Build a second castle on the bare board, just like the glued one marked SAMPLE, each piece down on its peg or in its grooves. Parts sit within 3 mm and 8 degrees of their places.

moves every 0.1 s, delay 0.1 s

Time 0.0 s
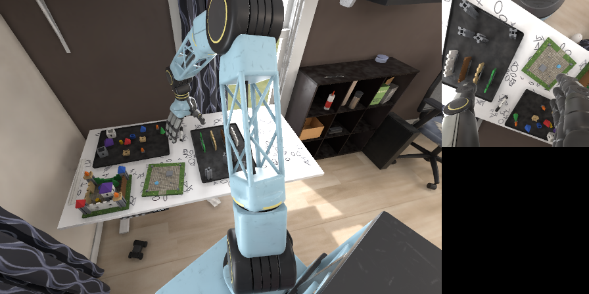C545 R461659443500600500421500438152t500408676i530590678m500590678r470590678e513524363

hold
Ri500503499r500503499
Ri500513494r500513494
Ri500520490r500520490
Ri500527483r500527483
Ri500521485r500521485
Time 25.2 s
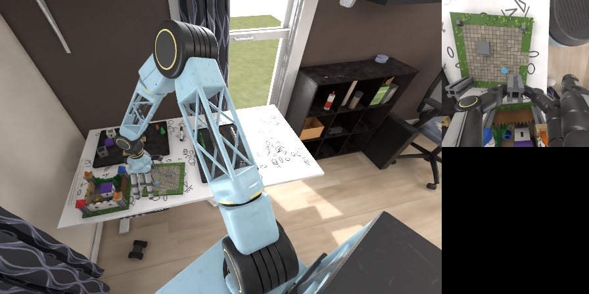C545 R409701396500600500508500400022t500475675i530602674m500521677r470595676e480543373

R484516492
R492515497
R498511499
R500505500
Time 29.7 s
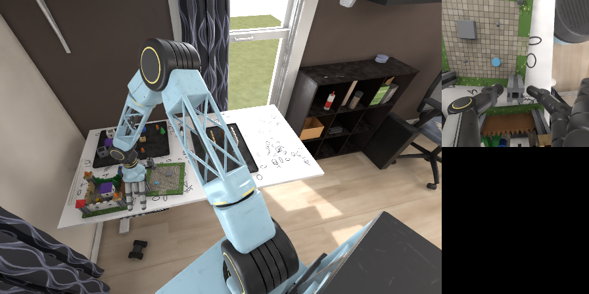C545 R405711394502600499508499400046t500464676i530624657m500533678r470624657e472551376

R500484500
R500482500
R500483500
R500488500
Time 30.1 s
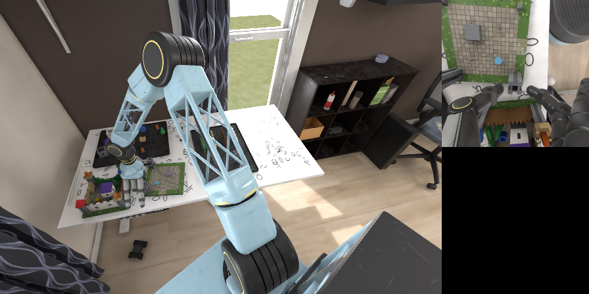C545 R405704394502600499508499400046t500464676i530624658m500533678r470624657e475546374

hold
R500499500
hold
hold
R504497501
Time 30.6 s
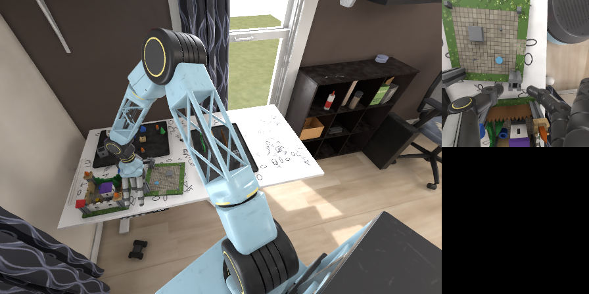C545 R405703394502600499508499400046t500464676i530624658m500533678r470624657e475545374

R509495502
R516492503
R522491505500501499500
R529491507
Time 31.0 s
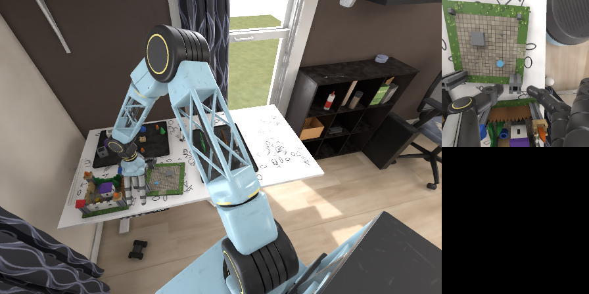C545 R410701395502600499508499400046t500464676i530624658m500533678r470624657e480542373

R535493509500501500500
R541495511
R545497512499502500500
R546500513499503500500
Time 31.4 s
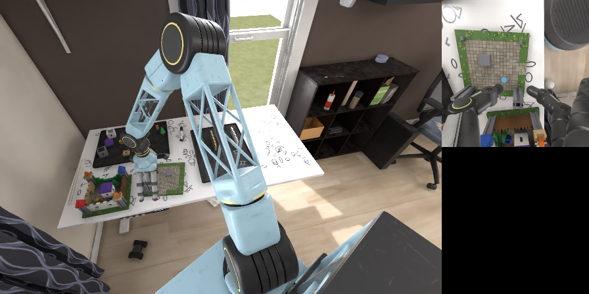C545 R426698399502600499506499400046t500464676i530624658m500533678r470624657e492537373

R546500514500502500500
R546500513500502500500i500501499
R546499513500503500500
R546499513500503500500
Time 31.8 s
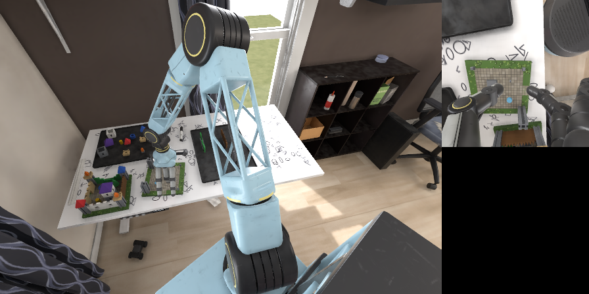C545 R446698405501600499503499400046t500464676i530624658m500533678r470624657e504533373

R545499513500502500500
R545500513500502500500
R545501513500503500500
R545500513501503500500
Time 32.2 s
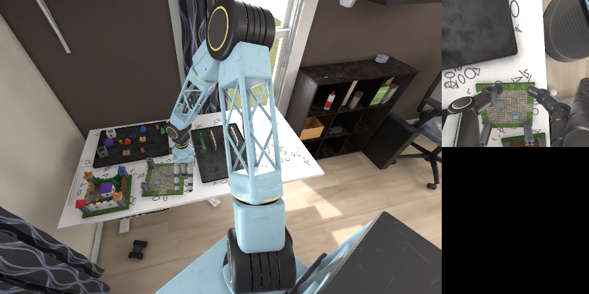C545 R465698411501600499499499400046t500464676i530623658m500533678r470624657e517531373

R545500513501503500500
R546499512500503500500
R546499513500503500500
R545499513
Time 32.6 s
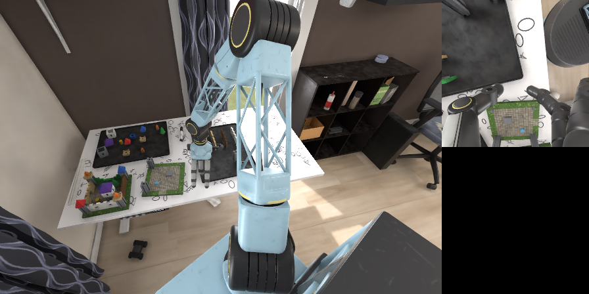C545 R485697416500600500494500400046t500464676i530623658m500533678r470624657e529530372

R544499513500502500500
R545500514500502500500
R546500513500502500500
R545500513500502500500
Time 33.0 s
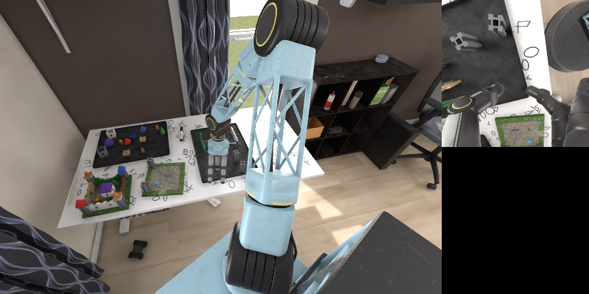C545 R504697422500600500492500400046t500464676i530623658m500533678r470624657e543531371

R544499513501502500500
R542501512e520502497
R537503510
R528508508
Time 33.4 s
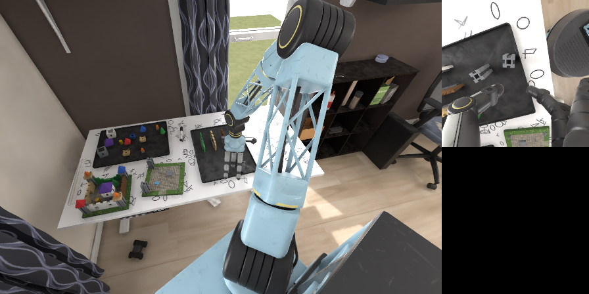C545 R523698428499600500490500401046t500464676i530623658m500533678r470624657e553533370

R520512505
R510513503
R503510501
R500505499
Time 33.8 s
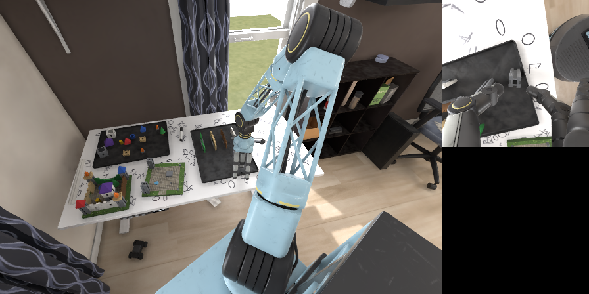C545 R530703430499600500490500401046t500464676i530623658m500533678r470624657e556536373

R500502499
R500500500
hold
hold
hold
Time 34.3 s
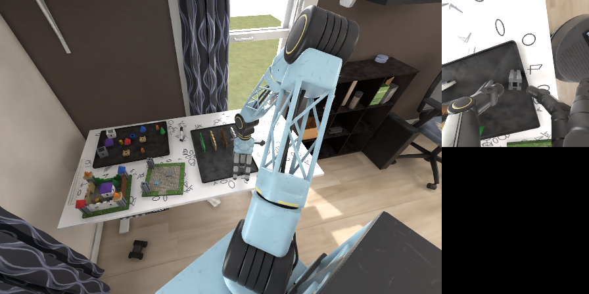C545 R530703430500600500490500401046t500464676i530623658m500533678r470624657e556536373

R500503500t500501500m500498500
R500507500t500504500i500499500m500494499r500497503
R500512500t500500501i500501499m500499500r500501500
R500515500t500501500i500504497
R500516500500501500500i500503497
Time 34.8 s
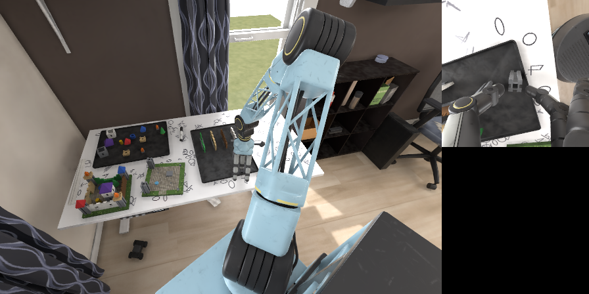C545 R530707430500600500490500401042t500465676i530621661m500530677r470624658e555539376

R500515500i500503497
R500512499
R500507499i500501499
R499503500t500499500
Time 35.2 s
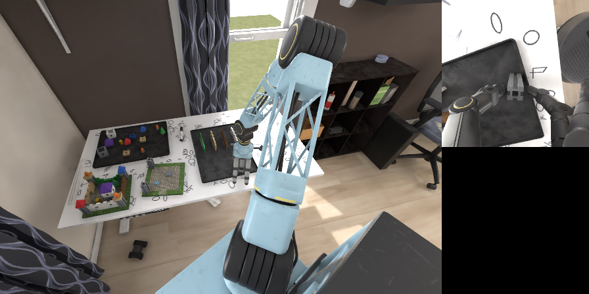C545 R530713430500600500489500401042t500466676i530624657m500532678r470624658e554542379

R499501500
hold
Rt500501500m500499500
Rt500505500m500496500
hold
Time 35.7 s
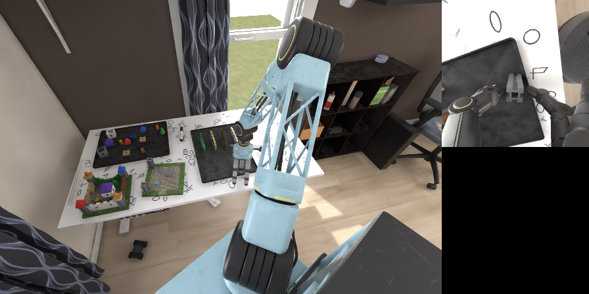C545 R530714430500600500489500401042t500466676i530624657m500531678r470624658e554543380

Rt500504500m500496500
Ri500499501m500496499r500500499
Ri500501500m500500501r500501499
Rt500502500i500500501m500498500r500501499
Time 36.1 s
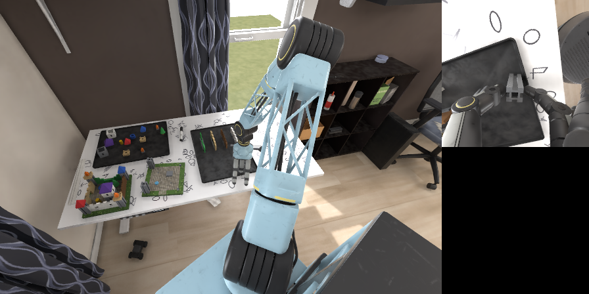C545 R530714430500600500489500401033t500470676i530624657m500526677r470622659e554543380

Rt500506499i500496504m500492498r500500499
Rt500502500i500499500m500498500r500503497
Rt500504501i500501499m500497501
Rt500501500m500498500r500505496
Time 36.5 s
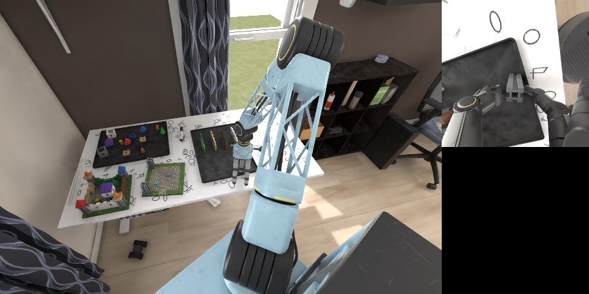C545 R530714430500600500489500401027t500473675i530622659m500523677r470620661e554543380

Rt500507498i500496504m500489497r500501499
Rt500512496i500493506m500482493r500496503
Rt500512496i500493506m500482493r500492506
Rt500513496i500492506m500481493r500492506
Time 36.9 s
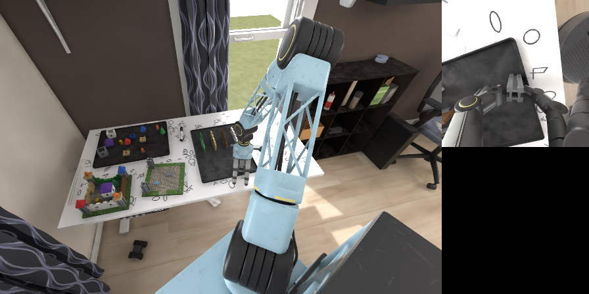C545 R530714430500600500489500401023t500475675i530619662m500521677r470619662e554543380

Ri500492506r500492506
Ri500492506r500492505
Ri500492505r500492505
Ri500494504r500492505
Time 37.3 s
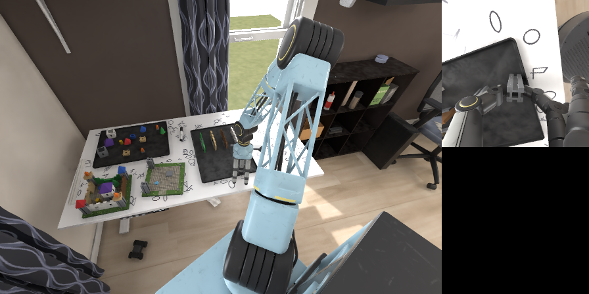C545 R530714430500600500489500401022t500475675i530610669m500521677r470609669e554543380

R500499500i500495503r500492505
R500495500i500495503r500492504
R500490500
R499483500
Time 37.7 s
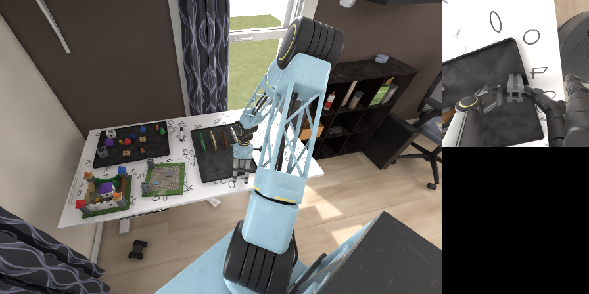C545 R530712430500600500489500401022t500475675i530603673m500521677r470599675e554541378

R496478501r500496501
R486476501
R473479502499499500500
R462487503499498500500
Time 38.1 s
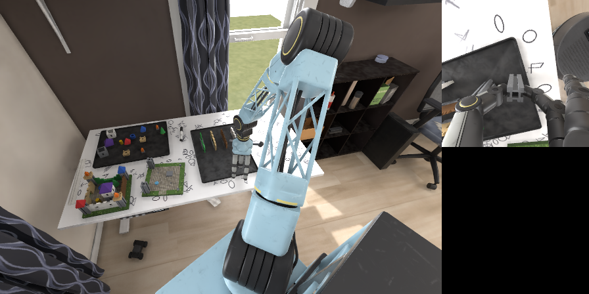C545 R526703430500600500489500401022t500475675i530602674m500521677r470594676e552536374

R456495504500497500500
R454499504500497500500
R453499504500497500500
R453499504500497500500
